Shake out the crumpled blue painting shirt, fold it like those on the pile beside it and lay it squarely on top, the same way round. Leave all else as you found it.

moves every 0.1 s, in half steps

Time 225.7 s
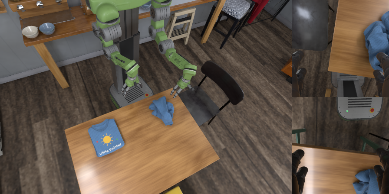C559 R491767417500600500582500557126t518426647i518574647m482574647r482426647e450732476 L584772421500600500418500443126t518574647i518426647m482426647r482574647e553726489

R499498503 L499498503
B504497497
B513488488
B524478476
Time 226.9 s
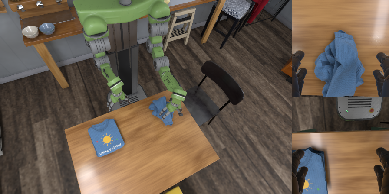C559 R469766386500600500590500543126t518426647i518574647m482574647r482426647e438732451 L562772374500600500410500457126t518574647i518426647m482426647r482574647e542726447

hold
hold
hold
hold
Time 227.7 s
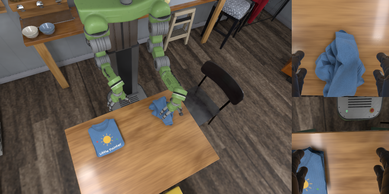C559 R470767385500600500590500543126t518426647i518574647m482574647r482426647e439732450 L562773374500600501410500457126t518574647i518426647m482426647r482574647e542726447

L499510487513500506500t500496501i500506502m500506502r500494502
L499514482517500509500t500486504i500520505m500520505r500480505
L499516482520500509500t500496500i500504500m500503500r500496500
L498518485520500509500i500500498m500500498r500500498
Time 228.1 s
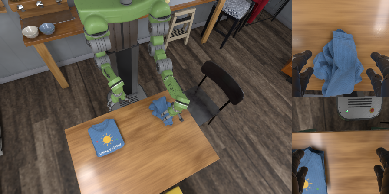C559 R470767385500600500590500543126t518426647i518574647m482574647r482426647e439732450 L562776370493599515410500457111t518565648i518438649m482437649r482562649e545721437

L497520488520500509500t500503498i500495497m500495497r500505497
L497520490517500509500t500499499i500500498m500500498r500500498
L498520492513500506500t500496499i500503499m500503499r500497499
L498522497510500506500t500494500i500504500m500504500r500496500
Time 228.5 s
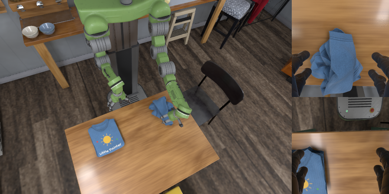C559 R470767385500600500590500543126t518426647i518574647m482574647r482426647e439732450 L561781368487595527410500457111t518564647i518437647m482436647r482563647e548716426

L496524500508500505500t500495500i500505500m500505500r500495500
L496528505507500503500i500505500m500505500r500495500
L496530505505500504500t500498500i500505500r500495500
L496530505505500504500t500498500i500505500m500505500r500495500
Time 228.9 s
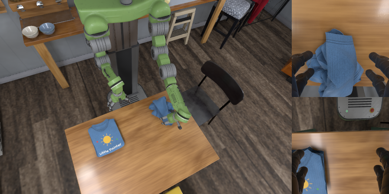C559 R470767385500600500590500543126t518426647i518574647m482574647r482426647e439732450 L560787369484593533410500457101t518560647i518442647m482441647r482558647e549717422

L498526504504500502500t500495500i500505500m500505500r500495500
L498520504503500501500t500497500i500505500m500505500r500495500
L498514504t500497500m500504500
L498506504500500500500t500497500
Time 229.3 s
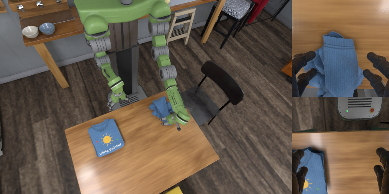C559 R470767385500600500590500543126t518426647i518574647m482574647r482426647e439732450 L560792369483592535410500457092t518556647i518447647m482447647r482553647e550718420

Lt500497500
Lt500499500i500504500m500504500r500496500
L501498502t500493500i500513500m500513500r500487500
Lt500496500i500504500m500504500r500496500
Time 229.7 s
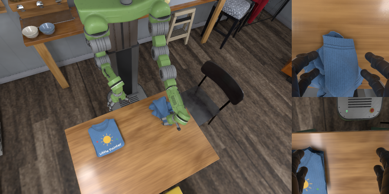C559 R470767385500600500590500543126t518426647i518574647m482574647r482426647e439732450 L560792369483592535410500457080t518550647i518454647m482454647r482546647e550718420

Lt500492500i500506500m500507500r500494500
Lt500491500i500508500m500508500r500492500
Lt500491500i500512500m500512500r500488500
Lt500492500i500512500m500512500r500488500
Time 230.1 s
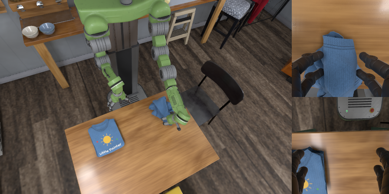C559 R470767385500600500590500543126t518426647i518574647m482574647r482426647e439732450 L560792369483592535410500457061t518541647i518463647m482464647r482537647e550718420

Lt500491500i500511500m500510500r500489500
Lt500488500i500505500m500505500r500495500
Lt500497499i500504499m500504499r500496499
Lt500488497i500519495m500519495r500481495
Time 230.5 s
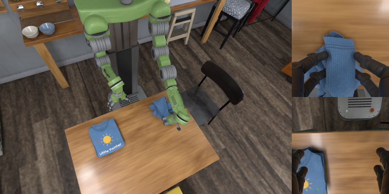C559 R470767385500600500590500543126t518426647i518574647m482574647r482426647e439732450 L560792369483592535410500457044t518531646i518471646m482471646r482529646e550718420

Lt500497500i500502500m500502500r500498500
Lt500496501i500503501m500503501r500497501
Lt500498501i500501502m500501502r500499502
Lt500496500i500503501m500503501r500497501
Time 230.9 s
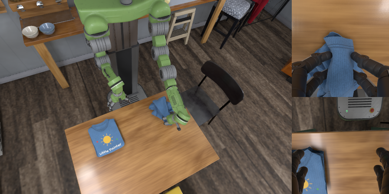C559 R470767385500600500590500543126t518426647i518574647m482574647r482426647e439732450 L560792369483592535410500457030t518525647i518479646m482478646r482522646e550718420

Lt500495500i500505500m500504500r500495500
Lt500495500i500505500m500505500r500495500
Lt500495500i500505500m500505500r500495500
Lt500495500i500505500m500505500r500495500
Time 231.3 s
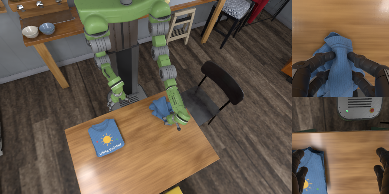C559 R470767385500600500590500543126t518426647i518574647m482574647r482426647e439732450 L560792369483592535410500457019t518519646i518484647m482484647r482516647e550718420

Lt500495500i500505500m500505500r500495500
Lt500495500i500505500m500505500r500495500
Lt500495500i500505500m500505500r500495500
Lt500495500i500505500m500505500r500495500
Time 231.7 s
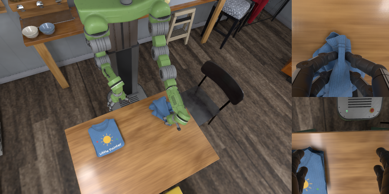C559 R470767385500600500590500543126t518426647i518574647m482574647r482426647e439732450 L560792369483592535410500457007t518512647i518489647m482489647r482511647e550718420

Lt500495500i500505500m500505500r500494500
Lt500495500i500505500m500505500r500494500
Lt500495500i500506499m500506499r500493499
Lt500494500i500507499m500507499r500492499
